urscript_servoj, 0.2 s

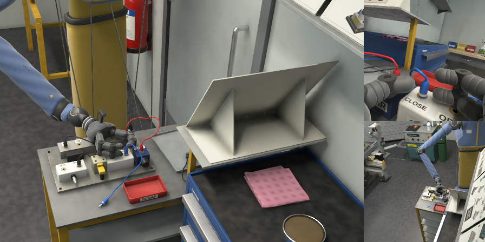R joints 37 58 -92 92 55 -9 145, 821 -412 82, 98 19 0, 19 -97 13, 26, tips 0 -25 159, 15 24 160, -15 24 160. Torso joints 908. Base. Camera 1937 -1088 1116, -63 52 -57, 60 80 6
servoj([0.6386, 1.0209, -1.6132, 1.6078, 0.9673, -0.1627, 2.5371])
rq_move(211)
set_thumb([0.000, -0.025, 0.159])
set_index([0.015, 0.024, 0.160])
set_middle([-0.015, 0.024, 0.160])
set_torso([0.908])
set_base([0.000, 0.000, 0.0000])

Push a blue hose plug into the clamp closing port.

servoj([0.6336, 1.0254, -1.6126, 1.6145, 0.9744, -0.1599, 2.5331])
set_middle([-0.015, 0.025, 0.160])
set_base([0.000, 0.000, 0.0001])
